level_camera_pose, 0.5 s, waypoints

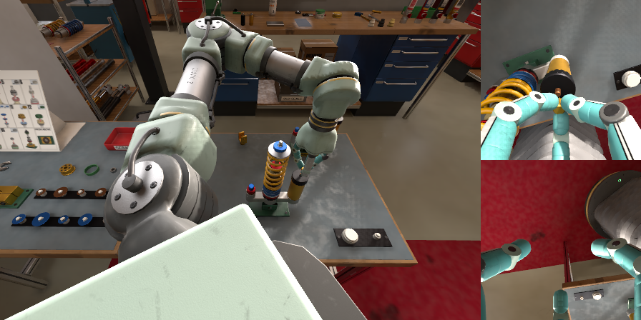R 452 240 -256, 0 100 0, -75 0 66, 73, tips 0 -44 146, 39 22 146, -38 22 146. L 180 424 358, 0 100 0, 98 0 17, 7, tips 0 9 146, 10 -6 146, -13 -7 146. Base. Head 61 48. Camera 1371, 0 74 67, 100 0 0
R613560186500600500425500566073t500500500i500500500m500500500 L545606339500600500598500517007t500500500i500500500m500500500 B500500500 E500500

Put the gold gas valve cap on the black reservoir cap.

L545609340500600500598500517000t500489494i483506490m518508489 E497501
